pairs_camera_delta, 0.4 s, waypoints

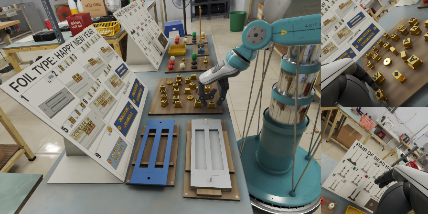R 86 -501 813, 13 82 56, -92 -12 38, 96, tips 15 -12 123, 21 106 124, 4 106 125. L 159 -16 618, 12 82 56, 98 -3 -18, 15, tips 15 -26 125, 15 -68 126, 6 -43 74. Base. Camera 379, -13 -82 -56

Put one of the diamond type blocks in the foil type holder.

R: position x=+0 y=+0 z=+0 | L: position x=+0 y=+1 z=+2 grip=-5 thumb thumb_x=+0 thumb_y=-4 thumb_z=-1 index index_x=+1 index_y=+4 index_z=-1 middle middle_x=+0 middle_y=+0 middle_z=-1 | base forward=+0 left=+0 turn_left=+0.0
